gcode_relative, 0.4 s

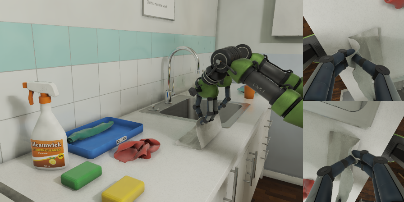R 644 -86 116, 2 1 -100, -92 -39 -2, 0, tips 0 -5 142, 12 4 144, -12 4 144. L 631 115 111, 3 -1 -100, 92 -38 4, 0, tips 0 5 142, 12 -4 145, -12 -4 145. Base. Camera 339 912 381, 53 -82 -24, -84 -55 1

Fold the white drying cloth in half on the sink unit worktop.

T1 G91 G1 X-36.3 Y-1.6 Z-15.6 A2.8 B-7.2 C-0.2 S0.0
T2 G91 G1 X-34.5 Y-1.8 Z-15.4 A-2.5 B-6.9 C0.1 S0.0
